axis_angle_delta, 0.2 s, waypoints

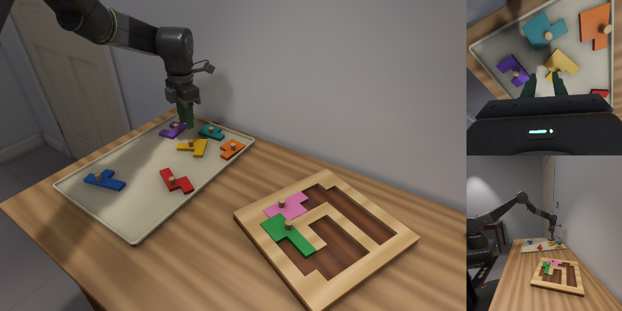R 753 72 77, 0 0 -100, -44 -90 0, 32. Base. Camera 151 -397 513, 71 37 -60, 45 -89 -2

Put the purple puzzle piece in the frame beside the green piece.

position: 2.1 4.6 -0.2; rotation: 0.00 0.00 1.00 8.7
base: 0.0 0.0 0.0
